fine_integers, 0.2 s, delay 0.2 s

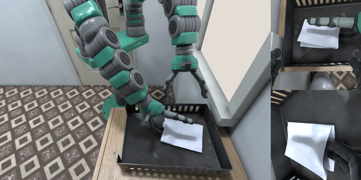R 811 -321 837, 57 25 -78, -65 -44 -62, 106, tips 0 -98 132, 12 21 146, -12 29 146. L 792 -214 939, 36 -29 -89, -78 -62 -12, 126, tips 0 72 146, 12 -71 147, -12 -71 147. Camera 963 -591 1326, -57 46 -68, 68 73 -7
81126,-32051,83676,-22269,12472,-5396,10575,0,-9802,13178,1151,2065,14570,-1152,2900,14640,79242,-21389,93917,26445,-13236,7115,12610,0,7205,14569,1151,-7146,14694,-1152,-7113,14678

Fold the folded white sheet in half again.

81145,-32042,83605,-22255,12464,-5412,9825,0,-9972,12933,1151,-98,13926,-1151,3187,14720,79243,-21401,93923,26444,-13236,7115,12604,0,7203,14573,1152,-7142,14698,-1152,-7091,14670
